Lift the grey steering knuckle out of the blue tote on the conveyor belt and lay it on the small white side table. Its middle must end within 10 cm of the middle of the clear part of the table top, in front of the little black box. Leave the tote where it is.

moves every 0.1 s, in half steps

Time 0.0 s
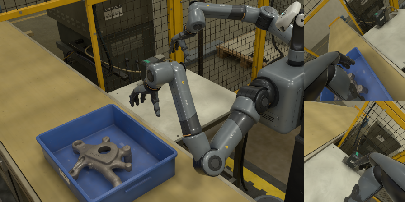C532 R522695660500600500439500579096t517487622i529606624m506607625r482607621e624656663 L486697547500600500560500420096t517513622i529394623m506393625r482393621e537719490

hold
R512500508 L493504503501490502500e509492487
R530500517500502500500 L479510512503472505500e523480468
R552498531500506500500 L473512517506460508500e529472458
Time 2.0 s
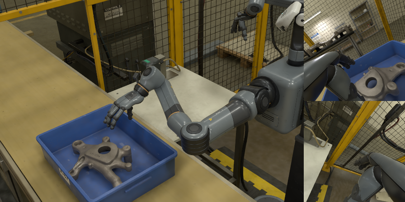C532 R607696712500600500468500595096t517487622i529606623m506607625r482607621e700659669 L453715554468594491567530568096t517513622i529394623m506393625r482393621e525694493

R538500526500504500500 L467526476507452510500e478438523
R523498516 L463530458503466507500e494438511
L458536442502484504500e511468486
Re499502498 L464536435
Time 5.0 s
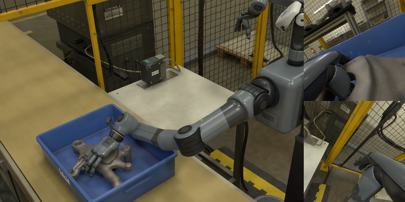C532 R611695715500600500469500595096t517487622i529606623m506607625r482607621e704659667 L426759537466593488555531578096t517512622i529393623m506393625r482393621e522702500

Lt503480503r501514503
Lt504468504i500499500m500513502r501514502
Lt504468501m500514500r501514501
Lt505465495i500502501m500514499r500498498
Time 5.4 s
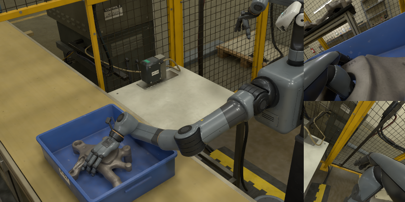C532 R611695715500600500469500595096t517487622i529606623m506607625r482607621e704659667 L426759536466593488555531578066t521483626i529392623m506410626r483407623e522702500

R500500500 Lt505466491i500504501m500514498r501507500
Lt505468488i499514504m500514498r501514500
Lt504471485i499514504m500514498r501514500
Lt504472483i499514503m500514497r501514500
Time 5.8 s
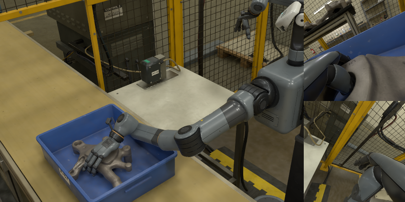C532 R610695715500600500469500595096t517487622i529606623m506607625r482607621e704659667 L426759536466593487556531577036t524459621i529398625m506415625r484410623e522702500

Lt504472483i499514503r501514499
Lt504472482r501514499
Lt504472481i499511502r501514499
L502494504r501514499
L502484504
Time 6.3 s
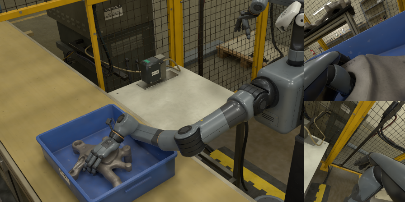C532 R610695715500600500469500595096t517487622i529606623m506607625r482607621e704659667 L426760536466593487556532576032t525459619i528402626m506418624r484414621e522702500

L502468504i499508502m500511499r501514499
L502442504
L500414504e497456493
L500378504
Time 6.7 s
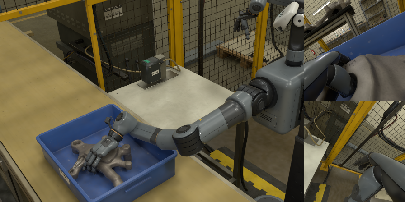C532 R609695715501600500469500595096t517487622i529606623m506607625r482607621e704659667 L425756536467593486556532576033t526461620i528403626m506420624r484418621e522698499

L508338507i499509502
R518500501 L514336511i499511502
Re502502499 L516352515e501442497
L518374520r501511499e501452502
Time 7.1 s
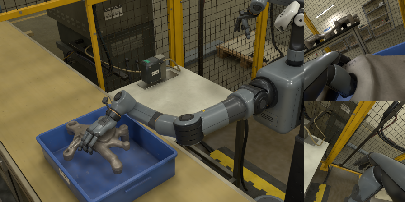C532 R610695715500600500469500595096t517487622i529606623m506607625r482607621e704659667 L426730537465592485555533577033t526462620i528403626m506421624r484419621e522686498

L521384528
L527396530r501512498e498470505
L527410525
L520436515e499486503
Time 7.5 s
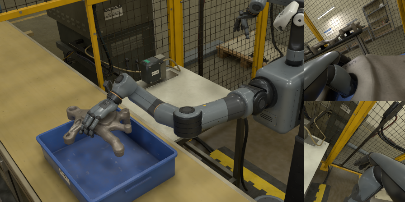C532 R609695715501600500469500595096t517487622i529606623m506607625r482607621e704658667 L429714542465592485555533577033t526462620i528404626m506421624r484420621e521680499

L514460507
hold
hold
L524468524508502498500
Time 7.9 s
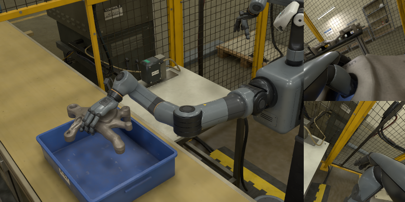C532 R609695715501600500469500595096t517487622i529606623m506607625r482607621e704658667 L429714542465593485555533577033t526462620i528404626m506421624r484420621e521679499

L543466546506508499500e499498503
L558464570506516499500e499496503
R512500503 L564466583506522499500e499496503
L568468590508528498500e497498503
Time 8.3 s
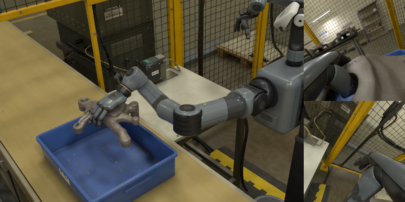C532 R609695715500600500469500595096t517487622i529606623m506607625r482607621e704659667 L438713555463592489563534570033t526462620i528404626m506421624r484420621e521678500

L569472589507532497500e497500503
L569472587507532497500
R513500499 L569470589507532497500
L568468592507532497500
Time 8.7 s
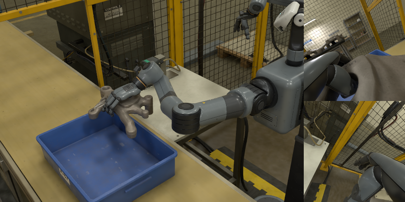C532 R609696715501600500469500595096t517487622i529606623m506607625r482607621e704659667 L450713574462592497577534554033t526462620i528404626m506421624r484421620e519679502

L568468592507532497500
L568468592508532494500
L569468594508532494500
L573468592506532495500
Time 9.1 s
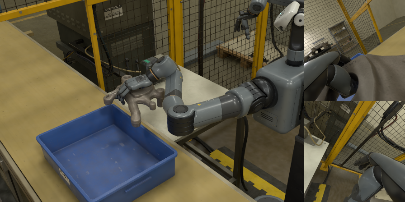C532 R610696715500600500469500595096t517487622i529606623m506607625r482607621e704659667 L463712594463593506588533534033t526462620i528404626m506421624r484421620e515686509

L574466589506532495500
L573466587506532495500
L570466587506532495500e484524551
L569470587506534495500
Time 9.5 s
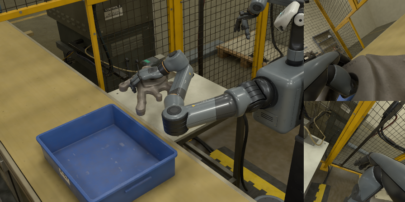C532 R610696715500600500469500595096t517487622i529606623m506607625r482607621e704659667 L477712614465593515594533512033t526462619i528404626m506421624r484421620e511693520

R507498497 L569470587505534496500
L570470587504532494500e489518562
L570468587506532493500
L568470586504532494500e495512562
